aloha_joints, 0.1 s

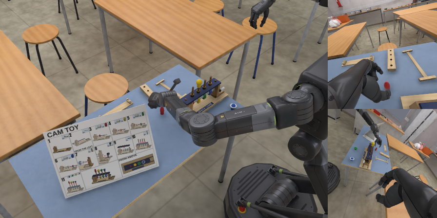R joints 115 53 -110 70 -44 74 125, 531 -307 1054, -8 3 -100, 38 93 0, 24, tips 15 27 124, 24 66 126, 6 66 126, -10 40 66, -22 40 60. L joints 72 56 -88 76 74 -28 48, 612 330 818, 10 -41 -90, -97 -23 0, 34, tips 15 -13 124, 15 -81 125, 6 -44 74, -10 -40 66, -21 -39 60. Torso joints 280. Base. Camera -193 1036 1878, 52 -47 -72, -67 -74 0
[1.249, 0.975, -1.539, 1.322, 1.300, -0.489, 0.844, 0.36, 0.015, -0.013, 0.124, 0.015, -0.081, 0.125, 0.006, -0.044, 0.074, -0.010, -0.040, 0.066, -0.021, -0.039, 0.060, 2.007, 0.931, -1.924, 1.228, -0.770, 1.293, 2.177, 0.25, 0.015, 0.027, 0.124, 0.024, 0.066, 0.126, 0.006, 0.066, 0.126, -0.010, 0.040, 0.066, -0.022, 0.040, 0.060, 0.280, 0.000, 0.000, 0.000]

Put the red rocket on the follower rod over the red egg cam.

[1.245, 0.972, -1.539, 1.317, 1.301, -0.486, 0.840, 0.35, 0.015, -0.014, 0.124, 0.015, -0.081, 0.125, 0.007, -0.044, 0.073, -0.010, -0.040, 0.066, -0.021, -0.039, 0.060, 2.007, 0.932, -1.924, 1.229, -0.770, 1.292, 2.177, 0.25, 0.015, 0.027, 0.124, 0.023, 0.066, 0.126, 0.006, 0.066, 0.126, -0.010, 0.040, 0.066, -0.022, 0.040, 0.060, 0.280, 0.000, 0.000, 0.000]
